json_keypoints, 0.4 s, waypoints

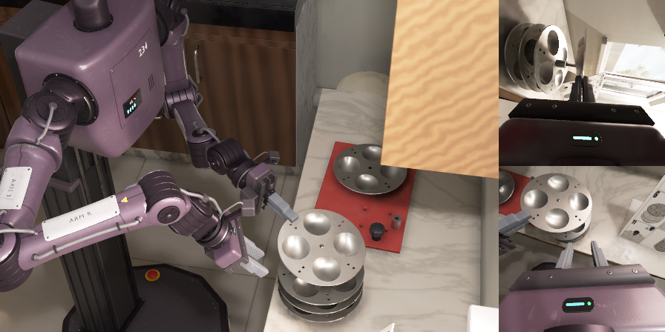R 505 -215 215, 49 33 -81, 56 -83 0, 34. L 508 -57 184, 90 -38 -21, 19 -8 98, 2. Base. Camera 931 -1078 1387, -33 65 -69, 91 41 -4
{"right": {"points": [446.9, -255.3, 311.7, 489.8, -192.9, 214.8, 520.4, -238.0, 214.6]}, "left": {"points": [399.7, -11.6, 208.7, 510.1, -58.0, 194.8, 505.8, -56.1, 172.9]}, "base": [0.0, 0.0, 0.000]}

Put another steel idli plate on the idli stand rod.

{"right": {"points": [446.8, -255.3, 311.8, 489.8, -192.9, 214.8, 520.3, -238.0, 214.7]}, "left": {"points": [401.1, -11.6, 198.6, 511.3, -57.9, 184.0, 507.6, -56.2, 164.4]}, "base": [0.0, 0.1, 0.000]}
